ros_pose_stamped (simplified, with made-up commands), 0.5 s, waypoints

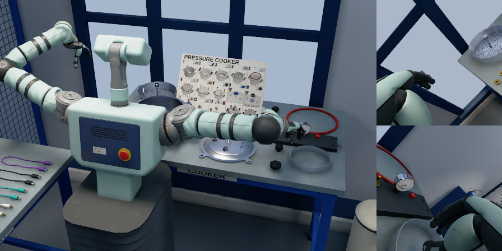R 383 -594 948, 22 -27 -94, 61 -71 35, 20, tips 13 23 104, 20 55 106, 5 56 105. L 466 391 1137, 0 -1 -100, -100 0 0, 81, tips 13 22 97, 17 -100 97, 3 -101 99. Base. Camera -1162 -621 1924, 81 26 -52, 29 -96 -1
right_pose: {position: {x: 0.3832, y: -0.5937, z: 0.9482}, orientation: {x: 0.924, y: 0.339, z: 0.058, w: 0.166}}
right_gripper: {position: 0.0200}
right_thumb: {thumb_x: 0.0128, thumb_y: 0.0228, thumb_z: 0.1044}
right_index: {index_x: 0.0204, index_y: 0.0552, index_z: 0.1058}
right_middle: {middle_x: 0.0051, middle_y: 0.0557, middle_z: 0.1053}
left_pose: {position: {x: 0.4655, y: 0.3911, z: 1.1372}, orientation: {x: 0.707, y: -0.708, z: 0.003, w: 0.004}}
left_gripper: {position: 0.0806}
left_thumb: {thumb_x: 0.0128, thumb_y: 0.0217, thumb_z: 0.0965}
left_index: {index_x: 0.0174, index_y: -0.1003, index_z: 0.0971}
left_middle: {middle_x: 0.0034, middle_y: -0.1010, middle_z: 0.0987}
base: {forward: 0.0000, left: 0.0000, turn_left: 0.000}

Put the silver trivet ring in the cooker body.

right_pose: {position: {x: 0.3820, y: -0.6063, z: 0.9403}, orientation: {x: 0.925, y: 0.339, z: 0.061, w: 0.160}}
right_gripper: {position: 0.0201}
right_thumb: {thumb_x: 0.0131, thumb_y: 0.0235, thumb_z: 0.1045}
right_index: {index_x: 0.0204, index_y: 0.0553, index_z: 0.1058}
right_middle: {middle_x: 0.0050, middle_y: 0.0558, middle_z: 0.1053}
left_pose: {position: {x: 0.4644, y: 0.3757, z: 1.1433}, orientation: {x: 0.707, y: -0.708, z: -0.001, w: -0.001}}
left_thumb: {thumb_x: 0.0127, thumb_y: 0.0217, thumb_z: 0.0965}
left_index: {index_x: 0.0174, index_y: -0.1008, index_z: 0.0975}
base: {forward: -0.0001, left: -0.0006, turn_left: 0.000}
